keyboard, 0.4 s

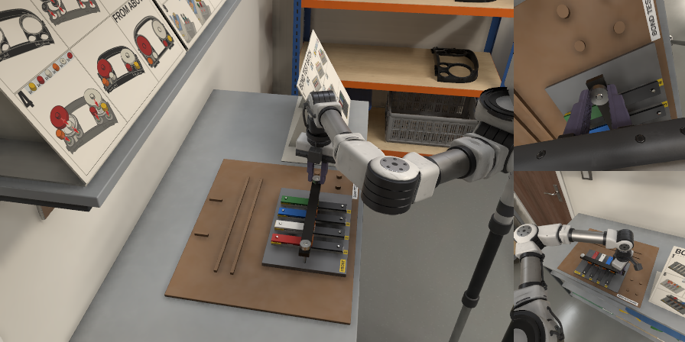R 144 830 1066, 0 100 0, 93 0 -37, 22. Base. Camera 915, -1 60 80, 100 2 0

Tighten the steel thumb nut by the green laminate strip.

> w1 e9 x10
